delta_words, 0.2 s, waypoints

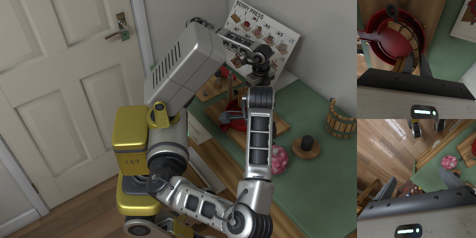R 139 827 643, 0 100 0, 1 0 100, 110. L 238 1078 1148, 0 100 1, 86 -1 52, 17. Base. Camera 1198, -7 72 69, 100 9 0

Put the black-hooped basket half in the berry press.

R right 0 L down 2 ccw 1 tipleft 1 open 16 B500500500
